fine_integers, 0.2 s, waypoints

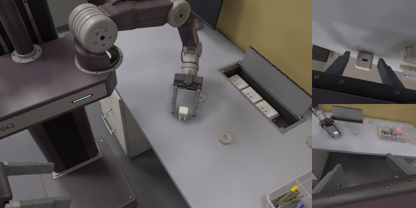R 392 -44 1054, 9 83 -55, 94 11 32, 110. L 188 441 772, 68 -57 -46, 64 77 -1, 70. Camera 708 22 1620, -55 31 -77, 49 87 0
39162,-4438,105426,-14451,-19319,-11181,11000,18818,44051,77207,7040,19560,-4362,7011

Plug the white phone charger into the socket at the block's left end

39200,-4455,105345,-14444,-19310,-11189,11000,18789,43998,77133,7041,19578,-4346,3011
